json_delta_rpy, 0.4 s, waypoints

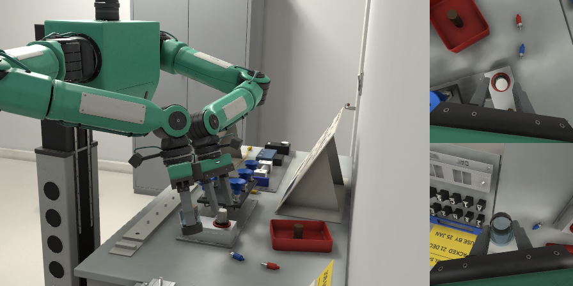R 526 -405 149, 28 -10 -95, -44 87 -22, 42. L 518 -193 101, 35 -12 -93, -35 -94 -1, 44. Base. Camera 936 -1284 575, -36 90 -26, 92 38 3

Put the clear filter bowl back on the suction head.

{"right": {"position": {"x": -1.8, "y": 81.7, "z": -2.7}, "rotation": {"roll": 2.1, "pitch": 6.6, "yaw": 0.2}, "grip": 0.29}, "left": {"position": {"x": -16.2, "y": 64.6, "z": 51.0}, "rotation": {"roll": -0.6, "pitch": 2.3, "yaw": 0.0}}}
